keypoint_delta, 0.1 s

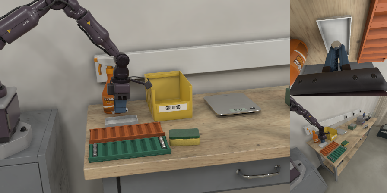R -125 490 1388, -11 99 -2, 20 0 -98, 8. Camera 547, -2 31 95, 100 7 0

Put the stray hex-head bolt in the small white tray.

R499501503502499492498499508
